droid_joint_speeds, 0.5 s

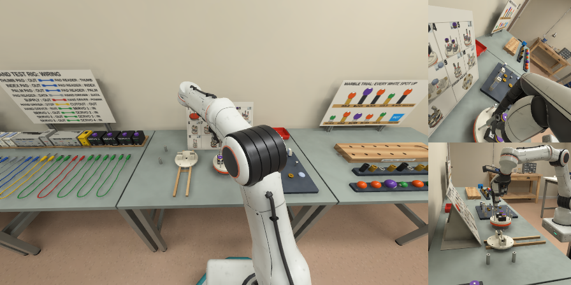R joints -26 27 71 -75 119 74, 640 131 148, 1 -1 -100, 4 -100 1, 2, tips 21 49 176, 23 80 178, 10 64 89, -14 61 80, -31 59 72. Torso joints 358. Base. Camera 28 158 620, 78 1 -62, 1 -100 0

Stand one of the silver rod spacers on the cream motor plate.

[0.00, 0.01, 0.00, 0.01, -0.01, 0.02, 1.00, 0.000, 0.000, 0.000, 0.000, 0.000, 0.000, 0.000, 0.000, 0.000, 0.000, 0.000, 0.000, 0.000, 0.000, 0.000, 0.000, 0.000, 0.000, 0.000]
